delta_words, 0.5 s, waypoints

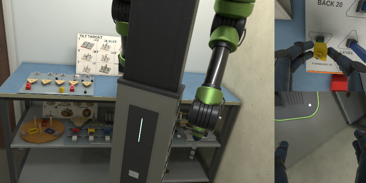R 396 751 1001, 7 98 19, 35 -20 91, 126, tips 0 -75 146, 12 74 147, -12 74 147. L 129 572 1636, 0 100 1, 99 0 12, 24, tips 0 21 146, 12 -20 146, -12 -20 147. Base. Camera 1509, 5 42 91, 99 -12 0

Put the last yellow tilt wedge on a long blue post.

R right 0i500500500m500500500 L down 1 away 1 open 12t500507500i500494500m500494500 B500500500
